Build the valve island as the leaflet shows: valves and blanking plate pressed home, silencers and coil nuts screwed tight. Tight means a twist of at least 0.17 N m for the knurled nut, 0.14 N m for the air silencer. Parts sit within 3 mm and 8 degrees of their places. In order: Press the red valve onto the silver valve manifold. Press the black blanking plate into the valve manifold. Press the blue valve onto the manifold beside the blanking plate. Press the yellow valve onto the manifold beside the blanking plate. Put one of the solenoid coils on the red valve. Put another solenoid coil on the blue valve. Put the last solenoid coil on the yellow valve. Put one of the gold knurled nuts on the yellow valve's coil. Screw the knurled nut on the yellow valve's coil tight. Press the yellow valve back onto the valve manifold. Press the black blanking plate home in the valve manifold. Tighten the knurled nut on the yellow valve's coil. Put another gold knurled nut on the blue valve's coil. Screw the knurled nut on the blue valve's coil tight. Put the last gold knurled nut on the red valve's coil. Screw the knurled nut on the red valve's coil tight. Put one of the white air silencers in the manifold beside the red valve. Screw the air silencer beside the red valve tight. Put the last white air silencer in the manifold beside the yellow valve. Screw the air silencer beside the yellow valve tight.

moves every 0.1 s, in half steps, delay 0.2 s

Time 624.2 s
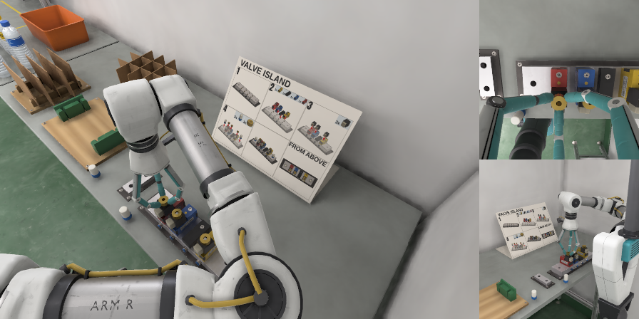C548 R455647344500600500532500405019t500484699i514508699m486508699e504592272

hold
R496500500
Rm513493495
R496500500
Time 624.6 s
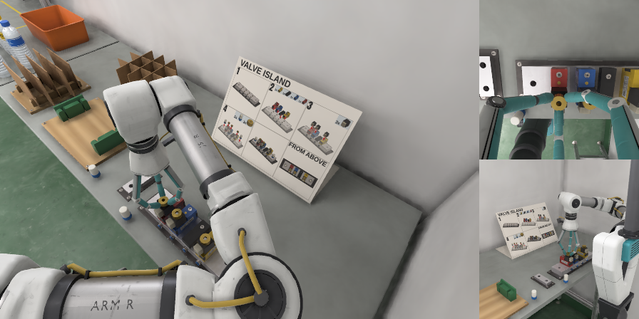C548 R455648343500600500532500405019t500484699i514508699m486508699e504592272

hold
hold
hold
R496502500
hold
hold
R498498500
hold
hold
R496498500
hold
hold
Rt500508498i488493496m512493496
Ri489493496m511494497
Rt500507498i489494496m510494497
hold
Ri490494497
hold
Rm510494497
Rt500506498
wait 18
R496498498500506500500
R496498498500520500500
R496498500500530500500
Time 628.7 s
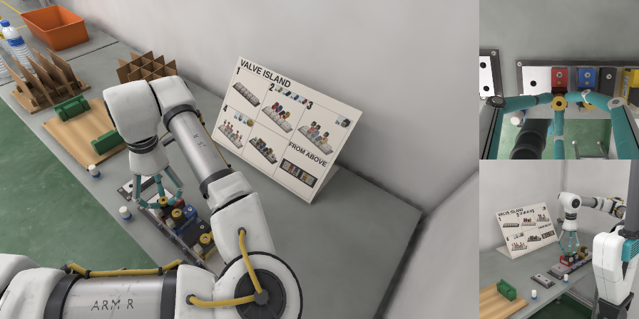C548 R455648343500600500531500405020t500484699i514508699m486508699e504592273

R498498500500536500500i490496496m508495497
R498500500500538500500
R498500500500538500500
R496498500500538500500
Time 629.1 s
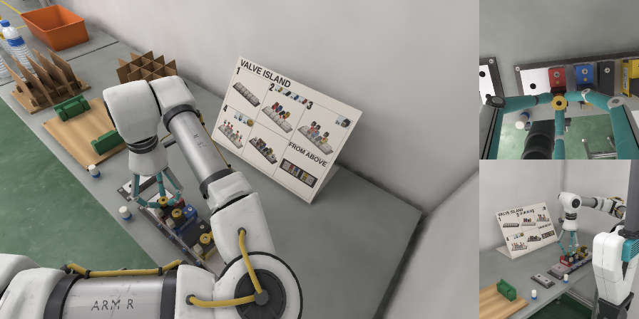C548 R455648343500600500514500401020t500483699i515507699m487509699e504592272

R496498500500538500500m508493497
R496498500500538500500
R498498500500538500500
R498498500500536498500
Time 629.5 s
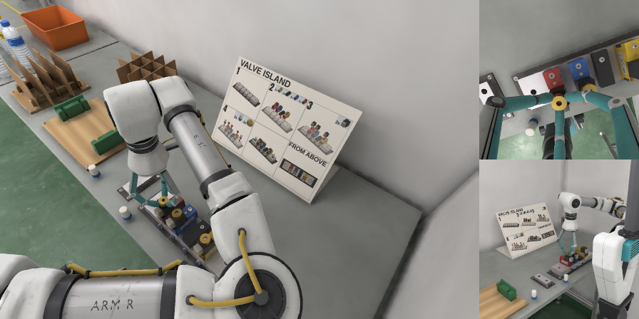C548 R455648343500600500491500400020t500483698i515507699m487509699e504592272

R496498500500536498500
R496498500500538500500
R496498500500538500500i489497497m508493497
R498498500500538500500
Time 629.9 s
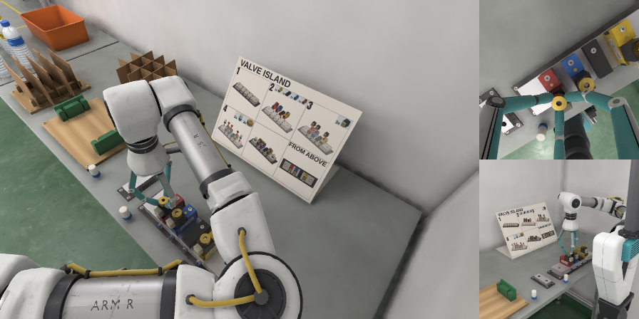C548 R455648343500600500468500405020t500483698i515508699m486508699e504592273

R496498500500538500500
R496500500500538500500
R496500500500538500500
R496498500500530500500
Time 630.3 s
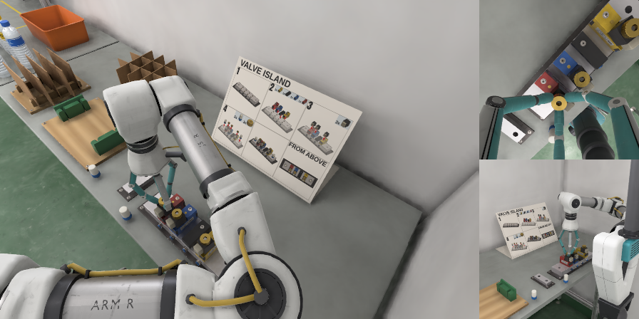C548 R455648343500600500447500415020t500483698i514508699m486508699e504592273

hold
hold
hold
R496498498500504498500
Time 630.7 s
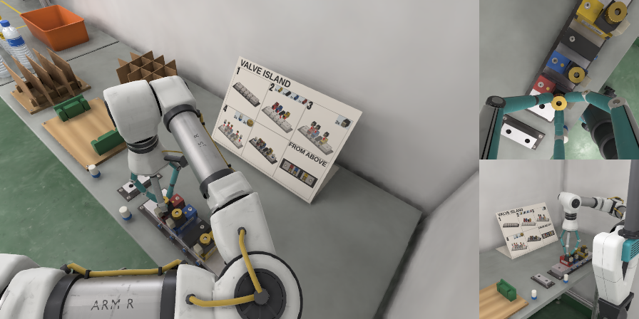C548 R455648343500600500434499425020t500483698i514508699m486508699e504592273

R496498500500526498500
R496498500500550500500
R496498500500568500500
R498498500500574500500
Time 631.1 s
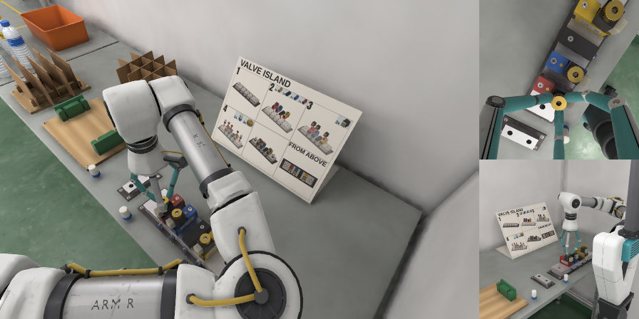C548 R454648343500600500428500431020t500483699i514508699m486508699e504592273

R496498500500576500500
R496498500500576500500
R496498500502576500500
R496498500500576500500
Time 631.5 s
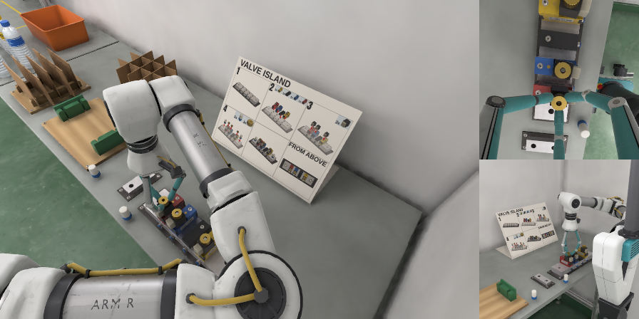C548 R454648343500600500405500470020t500483699i514508699m486508699e504592273

R496498500500576500500
R496498500500574500500
R496498500500574500500t500507498i491496498
R496498500500570500500
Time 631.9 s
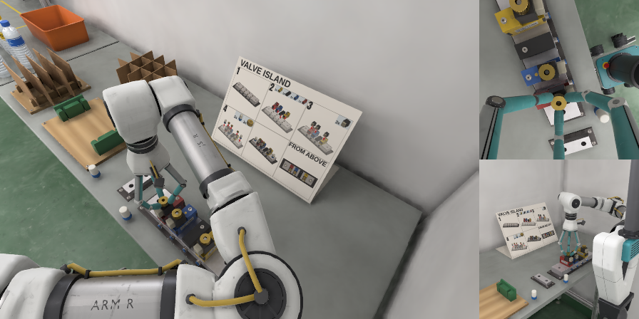C548 R454648343500600500401500516020t500483699i514508699m486508699e504592273

R496498500500550500500
hold
hold
hold
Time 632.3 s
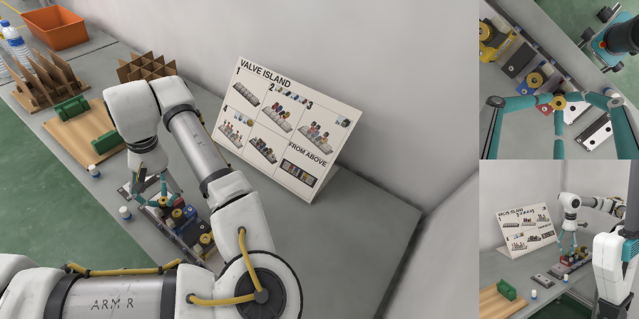C548 R454648343500600500414500551020t500483699i514508699m486508699e504592273

hold
Rt500504499i495498498m504497498
Rt500501500i500500501m501500500
Rt500499500i501501500m499500500
Rt500498500i501501500m499501500
Rt500498500i502501500m498501500
Rt500498500i502501500m498501500
Rt500498500i502501500m498501500
Ri503502500m497502500
hold
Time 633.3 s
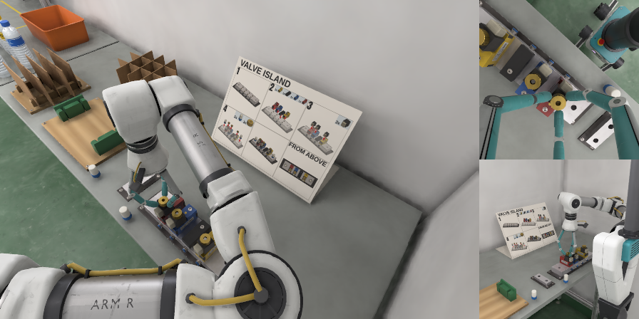C548 R454648343500600501415500552027t500479699i517509700m483509699e504592273

Rt500499500
hold
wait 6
R498498500500486500500
R498498500500462500500
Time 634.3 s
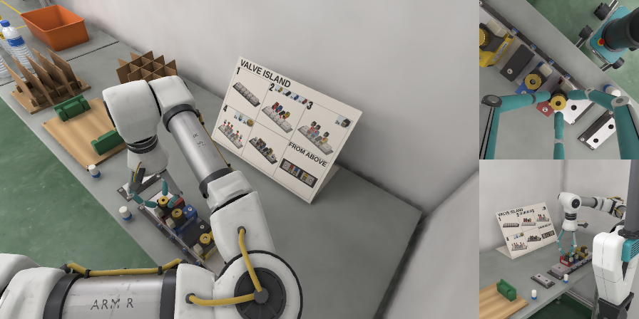C548 R454648343500600501415500552032t500478699i520511700m480511699e504592273

R498498500500440500500
R498498500500428500500
R498496500500426498500
R498496500500426498500
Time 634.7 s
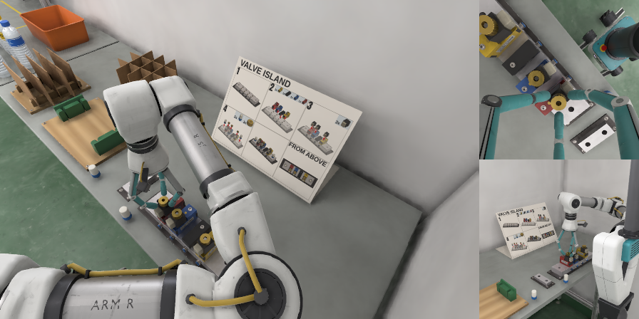C548 R454648343499600500405499530032t500478699i520511700m480511699e504593273

R496498500500424498500
R496498500500424500500
R496498500500424500500
R496498498500426500500
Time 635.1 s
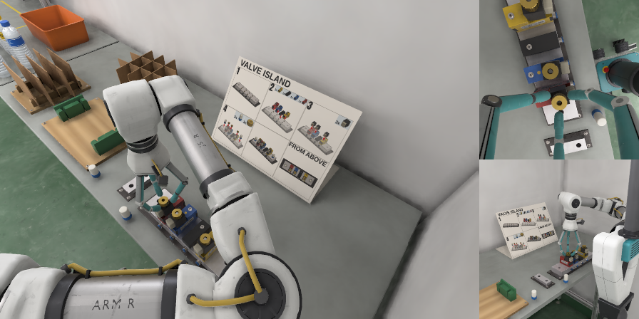C548 R454648343500600500401500484032t500478699i520511700m480511699e504594273

R498498498500426500500
R498498498500426500500
R498498500500424498500
R496498500500424498500
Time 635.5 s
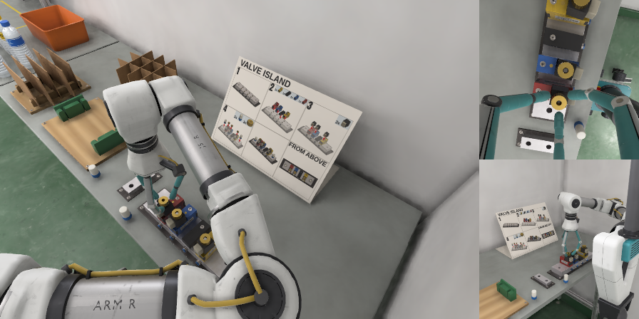C548 R454648343500600500419500441032t500478699i520511700m480511699e504595273

R496498502500424500500
R496498500500426500500
R496498500500426500500
R496498500500424500500
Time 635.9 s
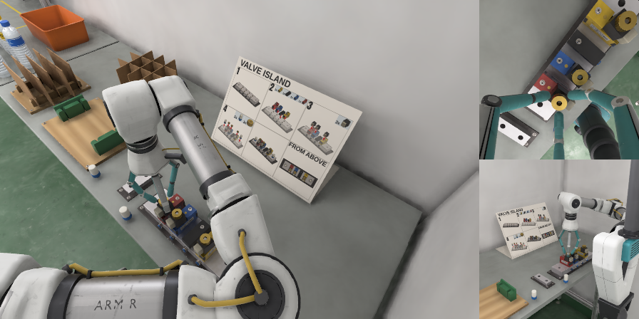C548 R455648343500600500454500411032t500478699i520511700m480511699e504596274

R496498500500424500500
R498498498500424500500
R498498498500426498500
R498498498500426498500
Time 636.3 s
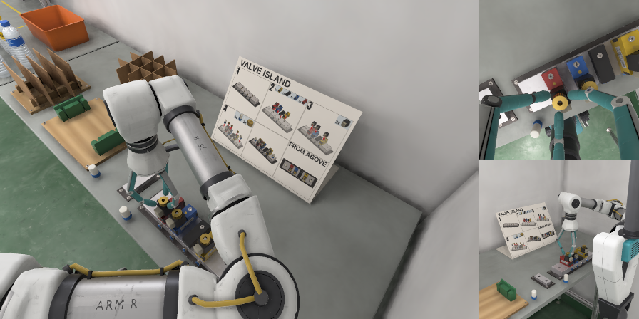C548 R454648344500600500499500400032t500478699i520511700m480511699e504597274

R496498500500426500500
R496498500500424500500
R498498500500424500500
R498498500500424500500
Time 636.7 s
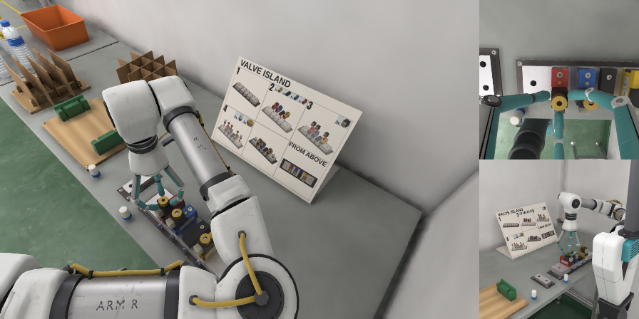C548 R455648344500600500544500410032t500478699i520511700m480511699e503598274

R496496500500426500500
R496496500500440500500
R496498500500464500500
R498498500
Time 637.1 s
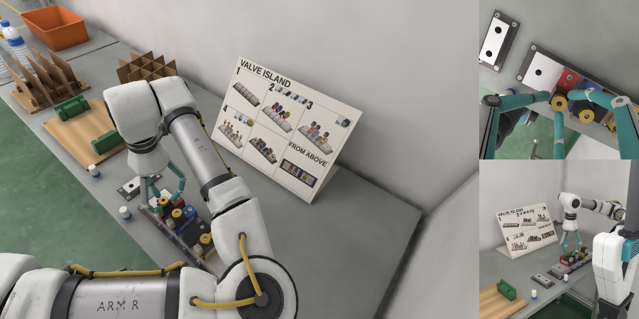C548 R454648344500600500579500439032t500478699i520511700m480511699e503598274

R498498500
hold
hold
hold
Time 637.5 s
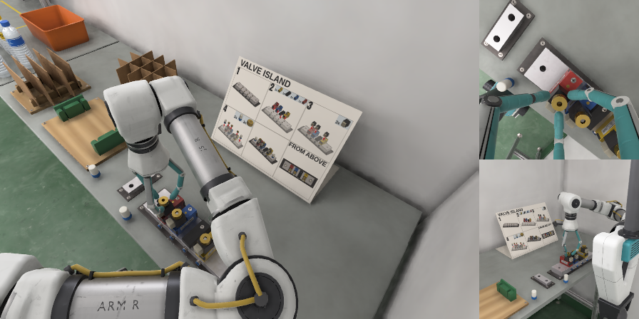C548 R454648344500600500585500448032t500478699i520511700m480511699e503598274

hold
Rt500504500i495497499m504498500
hold
Rt500504500i495498500m504498500
Rt500504500i496498500m504498500
Ri500501500m504498500
Rt500500501i501501500m500501500
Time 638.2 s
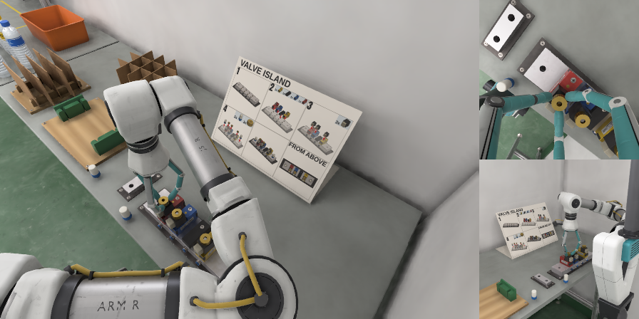C548 R455648344500600500585500448022t500483699i515508700m484509700e503598274

Rt500503499i494497498m505497498
Rt500505498i491495497m508495497
Rt500504499i492496498m507496498
Rt500504499i492495498m507496498
hold
hold
Rm508496497
Rt500505498i492495497
hold
hold
Ri491495497
Rm509495497
hold
hold
Rt500506499
Rt500506498i490494496
Rm510495497
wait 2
R496498500500518498500t500507498m510494496
R496498500500548500500i489494496
R496498500500578500500
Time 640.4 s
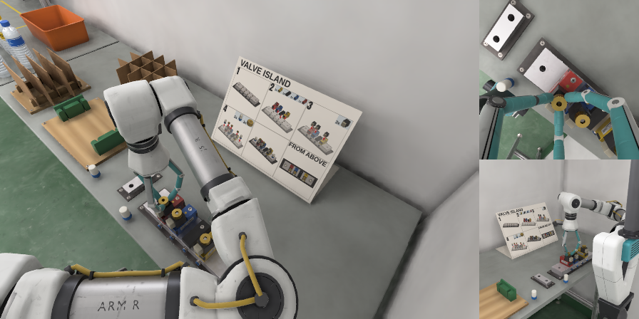C548 R455648344500600500585500447020t500484699i514508699m485508699e503598274

R496498500500592500500
R496498500500596500500
R496496498500596500500
R498496498500598500500
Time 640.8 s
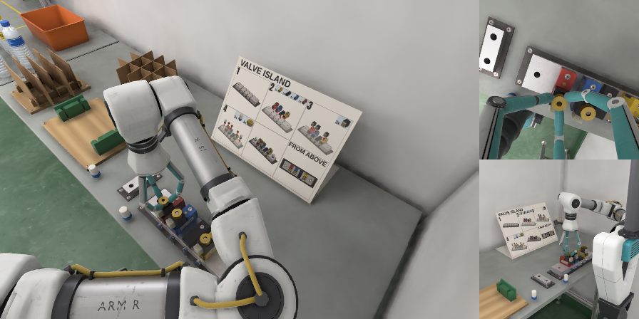C548 R455648344500600500553500415020t500484699i514508699m486509699e503598274

R496498498500598500500
R496498500500598500500
R496498500500596500500i488496496m508493497
R496496500500596500500
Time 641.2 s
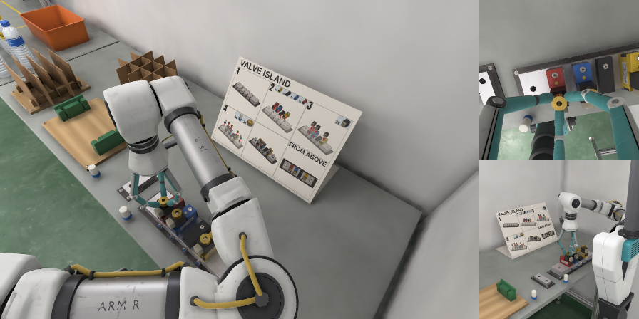C548 R455648343500600500496500400020t500484699i515507699m486509699e503598274

R496496500500596500500
R496496500500598500500
R496498500500598500500
R496498500500598500500
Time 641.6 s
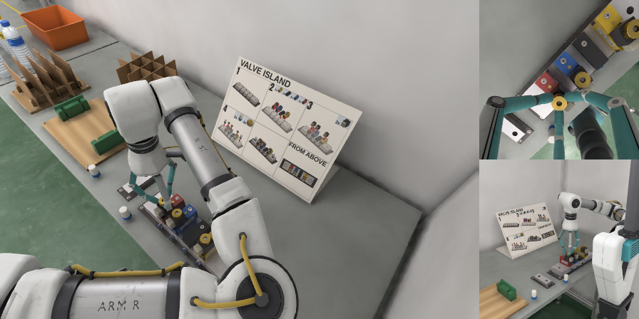C548 R455648343500600500441500420020t500484699i514508699m486508699e503598274

R496498500500596500500
R496496500500596500500
R496496500500598500500
R496496500500598500500
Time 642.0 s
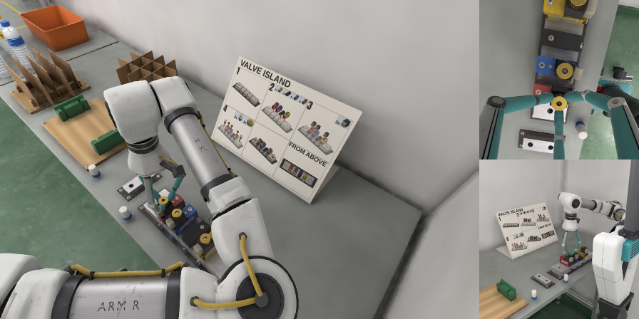C548 R455648343499600500406500467020t500484699i514508699m486508699e503598274

R496498500500598500500
R496496500500596500500
R496496500500578500500
R496496500500548500500
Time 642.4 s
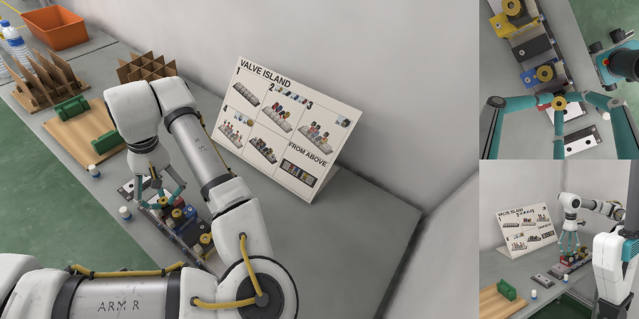C548 R454648343500600500404499526020t500484699i514508699m486508699e503598274

hold
hold
hold
R496498500t500505499i491497498m507495498
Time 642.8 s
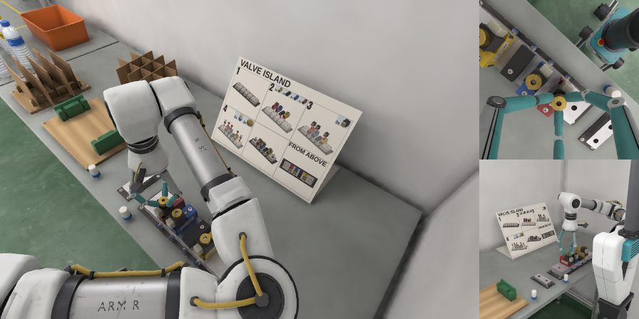C548 R454648343500600500415499552020t500484699i514508699m485508699e503598274

Rt500502499i497499499m502498499
Rt500499500i501500500m499500500
Rt500499500i501501500m499501500
Rt500499500i501501500m498501500
Rt500498500i502502500m498501500
Rt500497500i503502500m497502500
hold
Ri502501500
Rt500499500i501501500m499501500
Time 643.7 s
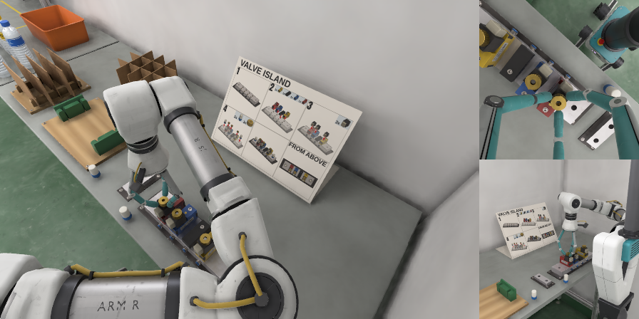C548 R454648343500600501415499552029t500479699i518510700m482510699e503598274

Ri501501500
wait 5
Rt500499500
hold
hold
R498498500500486500500
R498498500500462500500
R498498500500440500500
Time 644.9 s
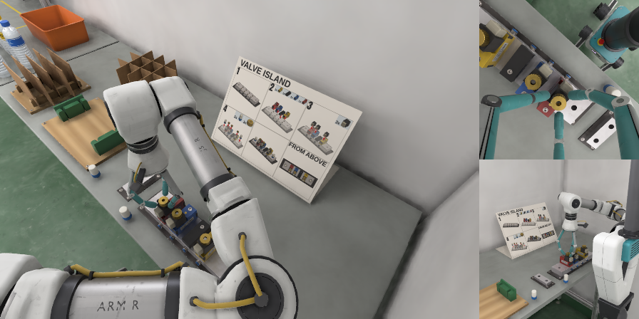C548 R454648343499600501414499551033t500477699i520511700m480511699e503598274

R498498500500428498500
R496498500500426498500
R496498500500424500500
R496496498500424500500
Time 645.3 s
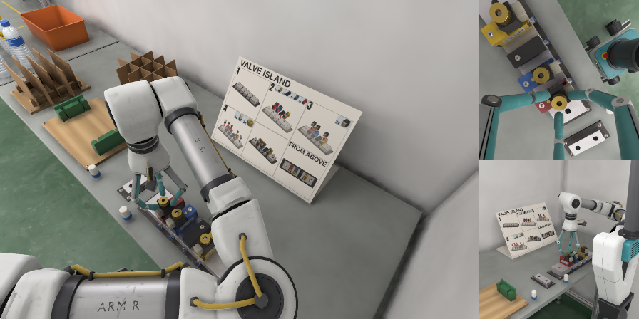C548 R454648343500600500401500513033t500477699i520511700m480511699e503599274

R498498498500424500500
R498498498500426498500
R496498500500426498500
R496498500500426500500
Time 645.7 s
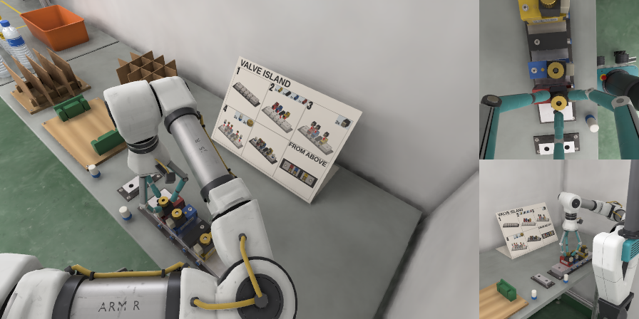C548 R454648343499600500406499467033t500477699i520511700m480511699e503600274

R496498500500424500500
R498498500500424500500
R498496502500424498500
R496498502500426498500
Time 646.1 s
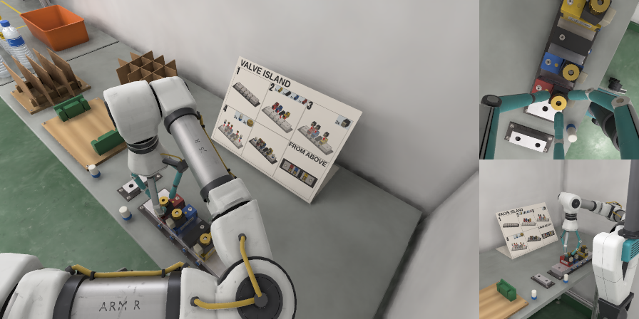C548 R455648343500600500430500428033t500477699i520511700m480511699e503600275

R496498500500426500500
R496498500500426500500
R498498498500424500500
R496498500500424500500
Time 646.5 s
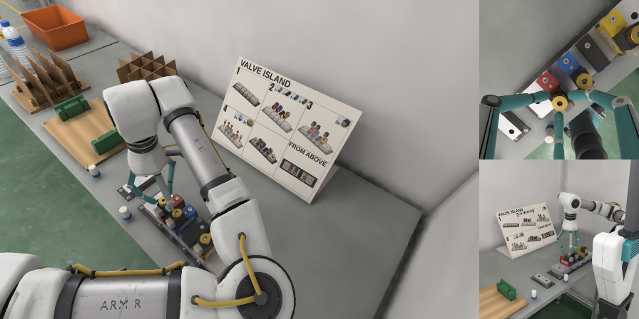C548 R455648343500600500470500405033t500477699i520511700m480511699e503601275

R496498500500424500500
R496498500500426500500
R498498500500426498500
R498498498500426498500
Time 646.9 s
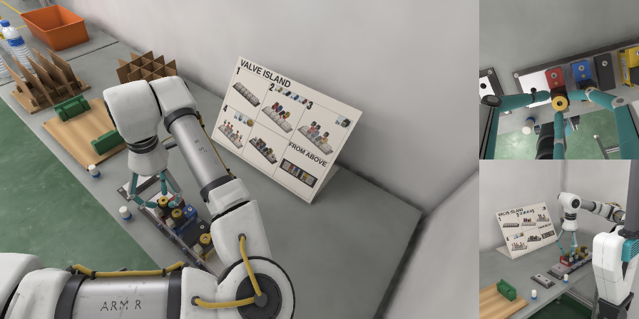C548 R455648344500600500516500401033t500477699i520511700m480511699e503602275

R498496498500424500500
R496496500500424500500
R496498500500424500500
R496498500500424500500
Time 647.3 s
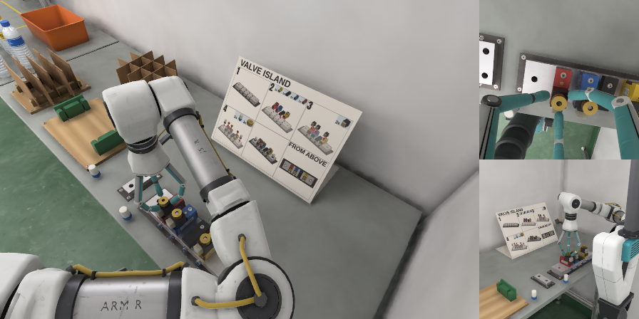C548 R455648344501600500559500419033t500477699i520511700m480511699e503602275

R496498500500438500500
R498498500500464500500
hold
R496498500
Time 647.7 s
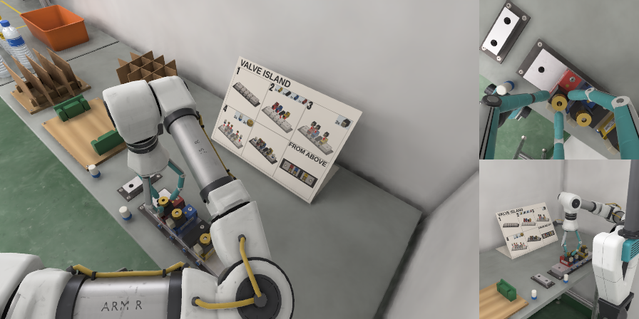C548 R455648344501600500585500447033t500477699i520511700m480511699e503603275

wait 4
Rt500504500i495497500m504498500
hold
Rt500504500i495497500m504498500
Rt500504500i495497500m504498500
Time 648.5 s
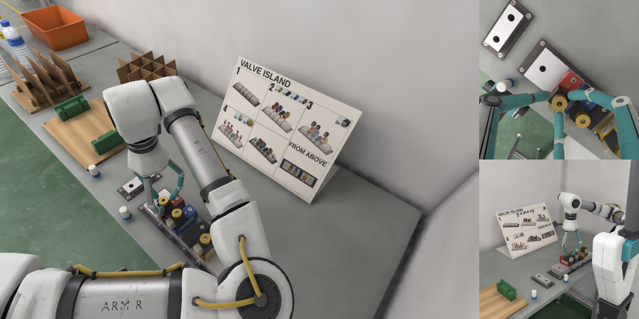C548 R454648344501600500585500447028t500479699i517510700m482510699e503603276

Rt500504501i499500500m504498500
Rt500504501m501500500
Rt500502499i495497498m504498498
Rt500505497i489494496m509495496
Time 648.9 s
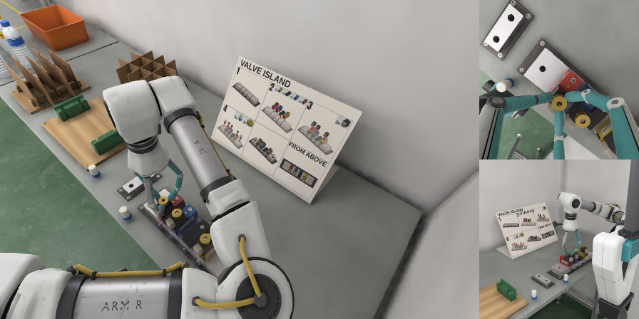C548 R454648344501600500585500447022t500483700i515509700m485509700e503603276

Rm509495497
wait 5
Ri490494497m509495497
Rt500505499
hold
Rt500506498i489494496
Rm510495497
hold
hold
hold
Rt500506498i488493496m511494496
hold
Rt500507498
hold
hold
R496498500500518500500
R496498500500550500500
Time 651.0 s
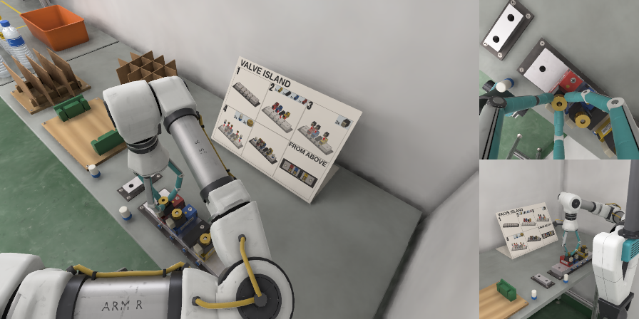C548 R455648344501600500585499447020t500484699i514508700m485508699e503603276

R496498500500578500500
R498498500500592500500
R498498500500596500500
R498498500500596500500
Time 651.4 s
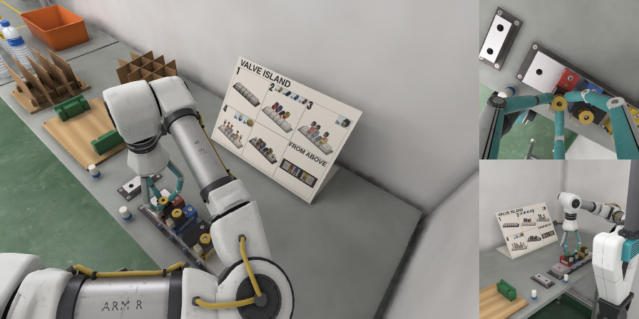C548 R455648344501600500564500424020t500484699i515507700m486509699e503603276

R496498500500598500500
R496496500500598500500i487495496m510492497
R496496500500598500500
R498496500500596500500
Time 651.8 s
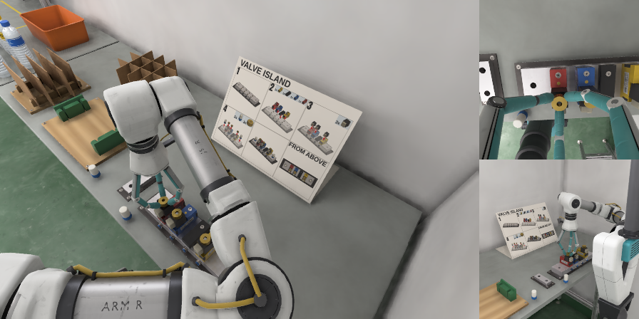C548 R455648344500600500510500401020t500484699i515507700m486509699e503603276

R496498500500596500500
R496498500500596500500
R496498500500598500500
R496498498500598500500
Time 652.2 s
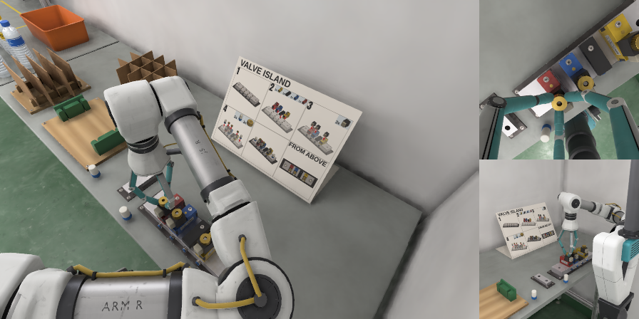C548 R455648343500600500453500412020t500484699i514508700m486508700e503603276

R496498498500598500500
R496498500500596500500
R496496500500596500500
R496496500500596500500
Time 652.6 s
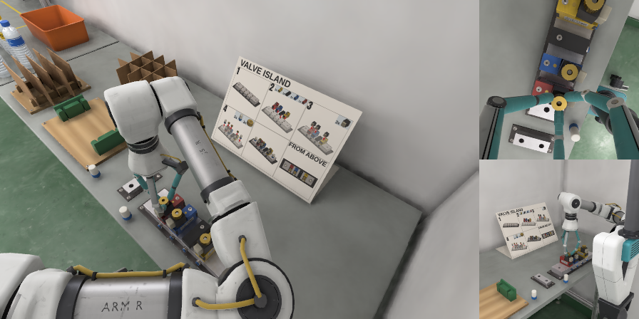C548 R455648343499600500411499454020t500484699i514507700m486508700e503603275

R496496500500598500500
R496498500500598500500
R496498500500598500500
R496498500500578500500
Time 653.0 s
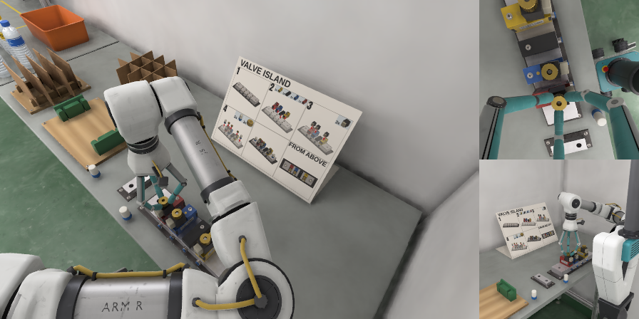C548 R454648343499600500401499512020t500484699i514507700m486508700e503603275

R498496500500548500500
hold
hold
hold
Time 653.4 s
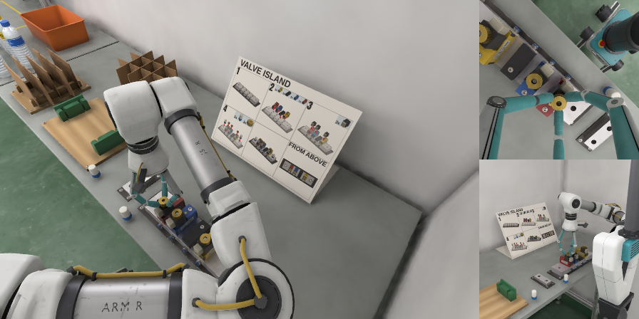C548 R454648343499600501415499552020t500484699i514507700m485508700e503603275

R496498500t500506498i490497497m507495497
Rt500502499i497499499m503498499
Rt500499500i501500500m499500500
Rt500499500i501501500m499501500
Rt500498500i501501500m498501500
Rt500498500i502502500m498501500
Rt500496500i505503500m496502500
Ri504503500m497502500
hold
